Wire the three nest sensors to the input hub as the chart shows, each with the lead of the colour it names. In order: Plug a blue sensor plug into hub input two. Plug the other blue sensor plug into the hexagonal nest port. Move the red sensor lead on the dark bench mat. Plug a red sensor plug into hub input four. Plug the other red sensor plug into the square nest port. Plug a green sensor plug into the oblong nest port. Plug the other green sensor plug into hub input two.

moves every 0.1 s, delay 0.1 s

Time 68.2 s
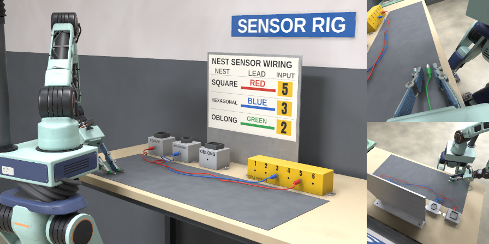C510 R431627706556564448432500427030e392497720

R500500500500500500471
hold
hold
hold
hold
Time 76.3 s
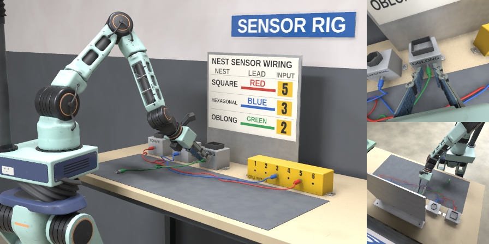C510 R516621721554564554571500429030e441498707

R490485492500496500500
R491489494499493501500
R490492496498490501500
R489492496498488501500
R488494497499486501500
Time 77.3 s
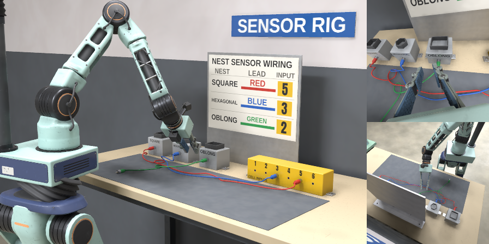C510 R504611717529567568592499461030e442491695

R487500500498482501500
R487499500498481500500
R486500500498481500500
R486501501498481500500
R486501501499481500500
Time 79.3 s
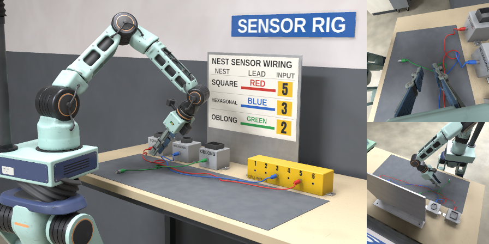C510 R474612717445577533551500586030e446501705

R486501500499481498500
R486501501499481499500
R487501501499481499500
R487502500500481498500
R487502500500481498500
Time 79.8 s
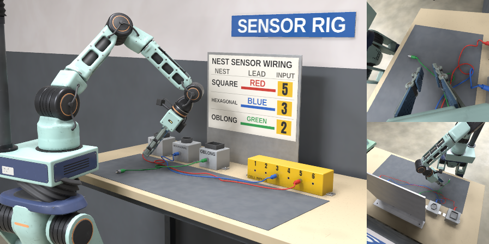C510 R466613717440579511518500598030e441501710

R486501499499482498500
R487501500500482498500
R487501500500481498500
R488502500500481499500
R488502500500481499500e484499508
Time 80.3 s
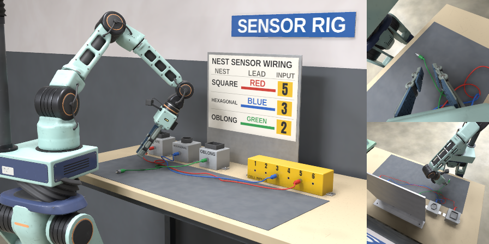C510 R459614717443581490483500598030e433499713

R488502500500482498500
R488502500500482498500
R489503500501482498500
R490503500501483499500
R490503500500484499500
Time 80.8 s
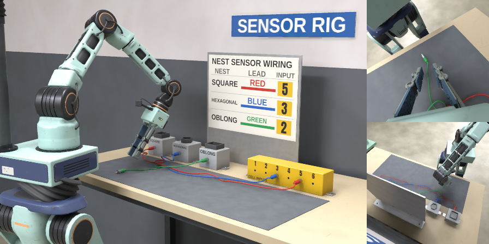C510 R453615717452583472449500586030e425497715

R491504500500485498500
R492504500501486498500
R493503500501488499500
R494503500501490499500
R495503500501491499500
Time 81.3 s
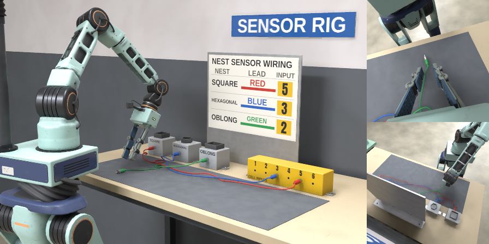C510 R448617717463585461428500569030e418495716

R496502500
hold
hold
hold
R497503494500501500500
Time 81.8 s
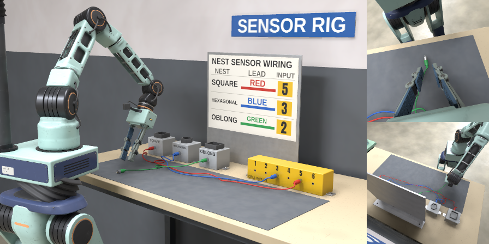C510 R446618717467585459423500563030e416495716

R494507488500502500500
R493511486501503500500
R493513486501503500500
R494514490e499505505
R496514495e499507508
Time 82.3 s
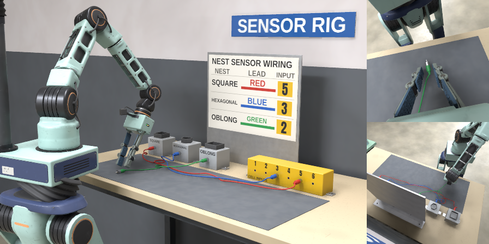C510 R443623711465586461425500566030e416494715

R498510499e501506506
R500506499e502503503
Re501502501
hold
hold
R500500500
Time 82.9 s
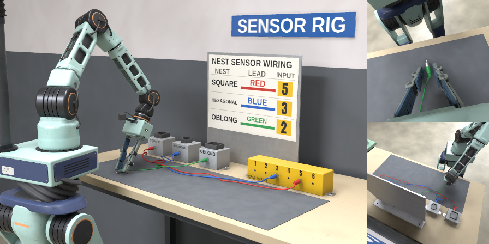C510 R442627710465585461425500566030e417497718

R500500500500500500470
hold
hold
hold
hold
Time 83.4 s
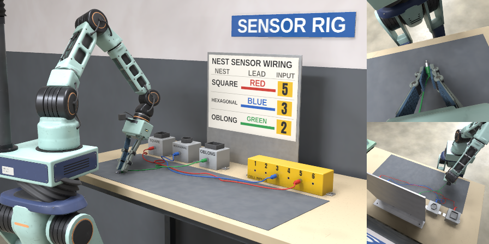C510 R442627710465585461425500566013e417497718

hold
hold
R500495500
R500490500
R500484500
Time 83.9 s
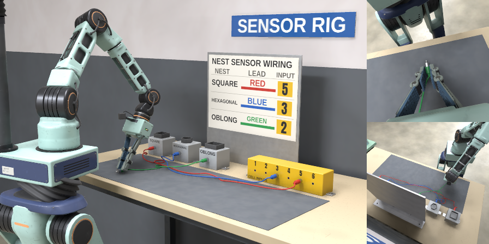C510 R442625710465586461425500566013e416496717

R499481500
R499487500
R500496499499500500500
hold
hold
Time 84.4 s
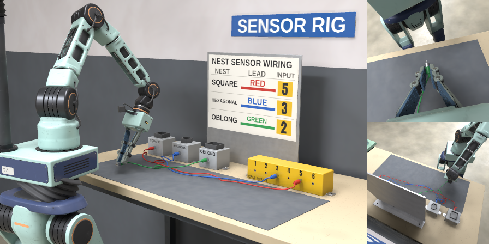C510 R442619710466585461425500566013e414492714

R504497499500504500500
R509494497500508500500
R513493495501511500500
R516493494501513500500
R517494493500515500500
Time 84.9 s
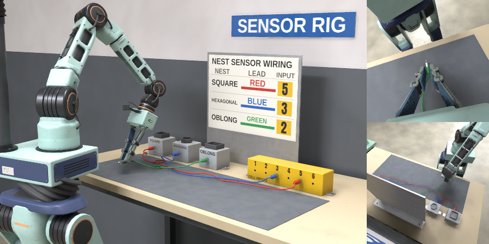C510 R447616708460586467437500577013e419491711

R519495492500516500500
R521496492500516500500
R523496491500517499500
R523498491500518499500
R523499491500518499500
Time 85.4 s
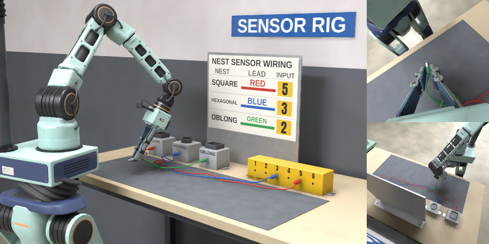C510 R459614703452586482464500593013e429493709

R524500491500519500500
R524500490501519500500
R525500490501519499500e520508496
R524500490500519499500
R524501491500519499500
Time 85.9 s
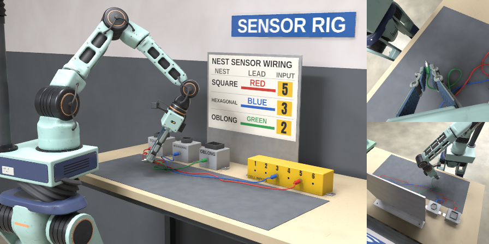C510 R471614699449586498496500600013e438496706

R524501491500518500500
R524501491500518500500
R523502491500519499500
R523501491500519499500
R524501491500519499500
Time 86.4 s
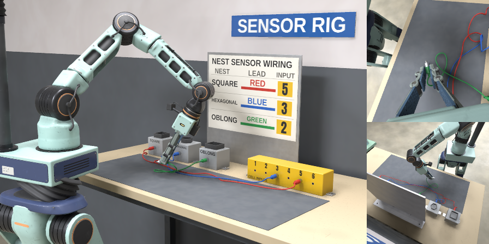C510 R484615694452586516532500595013e448500702

R523501491500518499500
R522500491500518499500
R523500491500519499500
R523500492500519500500e512507493
R523500492500519500500
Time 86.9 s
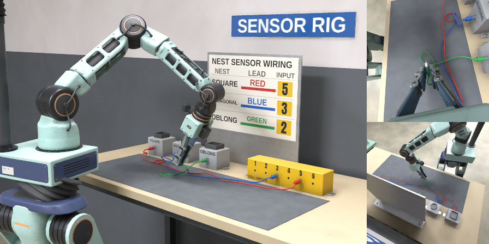C510 R496615689461587531563500578013e456503696

R522499492500518499500
R523499491500519499500
R523499491500519499500
R523499491500519499500
R523498491500518499500
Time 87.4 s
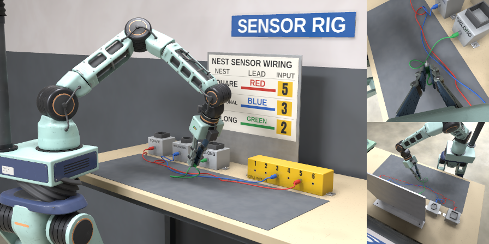C510 R509615684475587542586500551013e461506692

R524498490500519500500
R525499490500519500500e506505495
R524499491500519499500e505505497
R524499491500519499500
R525498490500519499500
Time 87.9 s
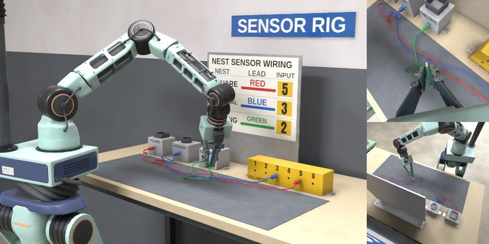C510 R522614679491587548598500518013e465508688

R526499490500519500500
R525500490500519500500
R524500491500519499500
R525500490499519499500
R525501490499519500500
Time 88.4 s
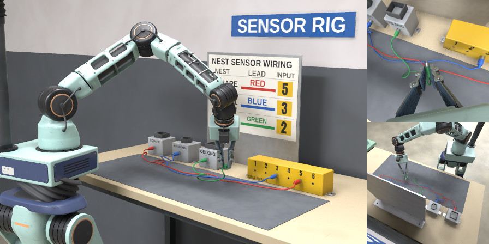C510 R536614673509587548598500482013e467509686

R524503490500518500500e504507503
R522504491500517499500
R521505492500517499500
R521506492500517499500
R519507493499515500500
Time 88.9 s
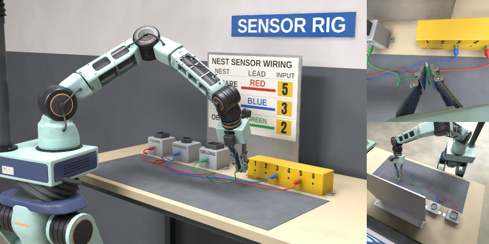C510 R548616668524588542587500450013e469513686

R516508494499514500500
R513508495500512500500
R510507495500510499500
R506503497500506499500
hold
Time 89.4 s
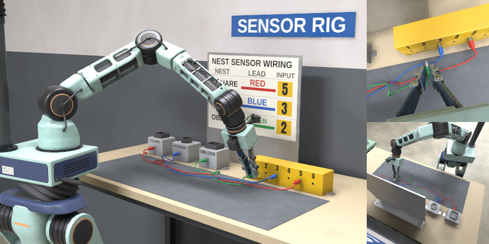C510 R556620665532588535574500432013e471516687

R500500500
hold
R502501501
R510502509501502499500
R518503517502503498500e503510506
R514503513
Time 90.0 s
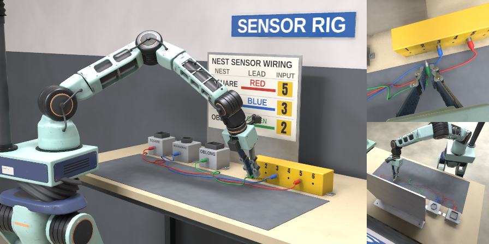C510 R559621667534587535572500430013e472518688

R505501505500501499500
R500499500
hold
hold
R502500502500500501500
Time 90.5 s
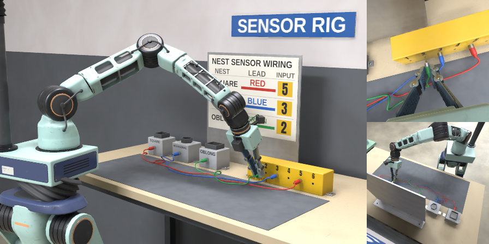C510 R561621670535587535571500429013e472519689

R504499504499499501500
R505499504499499501500
R504499504
R504500504
R505500505
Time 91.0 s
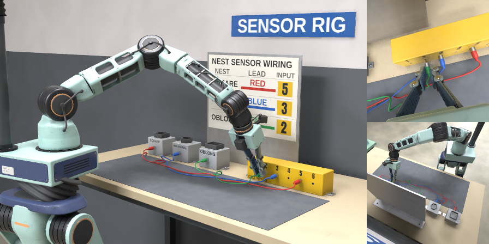C510 R563621671534588534571500430013e472520689

R506499506
R507499508
R509499510
R511499511
hold
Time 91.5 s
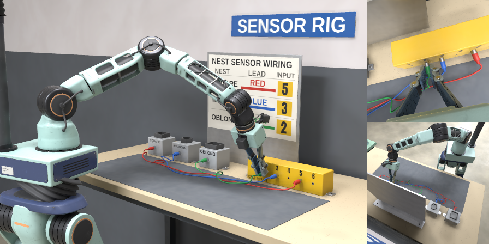C510 R564621673532588534571500430013e473522690

hold
R503500503
R500500499
R499500499
R499500499
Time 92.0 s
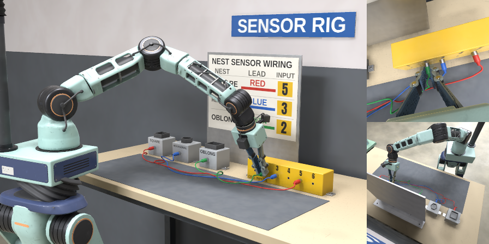C510 R565621673533588534571500430013e473521690

hold
hold
R499500499500500500523
hold
R500500500
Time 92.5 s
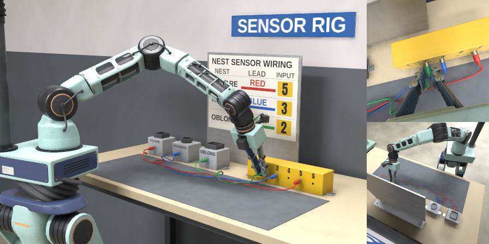C510 R565621673534588534571500430021e473521690

hold
hold
hold
R498496498
R495488494
R491479490e493487500
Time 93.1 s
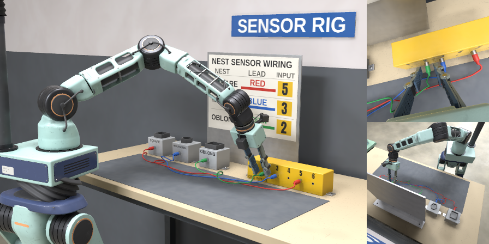C510 R564619672534587534571500430036e472519689

R488472487e490483499
R489476490
hold
R499499499
hold
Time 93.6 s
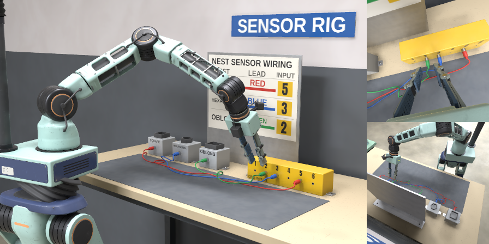C510 R560610668534587535571500430036e468513689

hold
R494489494500500500540
R489479488500500500540
R486474485500500500540
R486476486500500501540
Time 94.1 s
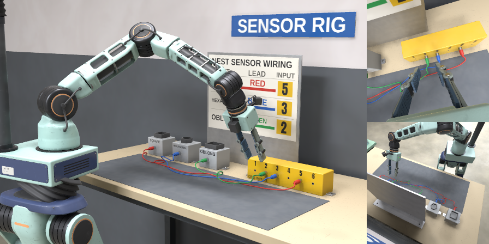C510 R557604665534587534571500430052e466510688

R487476486500500501540
R487478487500500500540e491488497
R492486492500500500540
R498495498500500501537
hold
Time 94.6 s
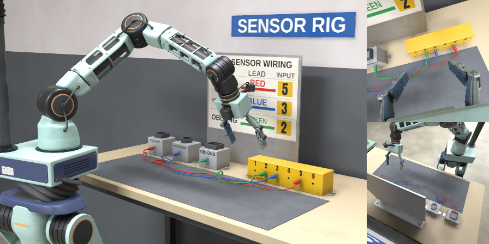C510 R550594659534587534571500430122e461502686

hold
hold
hold
hold
hold
